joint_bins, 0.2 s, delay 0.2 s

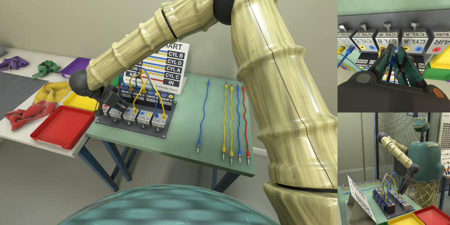R joints 116 -6 64 103 91 78 -42, 617 224 929, 39 -25 -89, 56 83 1, 13. Torso joints 608. Camera 128 1 1453, 65 1 -76, 2 -100 0

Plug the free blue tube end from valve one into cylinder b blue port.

127 128 127 128 128 128 128 0 128
